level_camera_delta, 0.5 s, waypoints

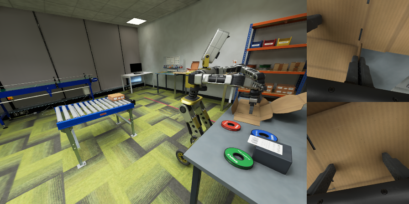R 834 467 867, 5 100 -4, 68 0 73, 100. L 973 400 958, 19 97 -17, 68 0 74, 3. Base. Camera 1282, -2 36 93, 100 6 0

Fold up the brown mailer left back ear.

R500507497499502501501 L469552528501502501497 B500500500
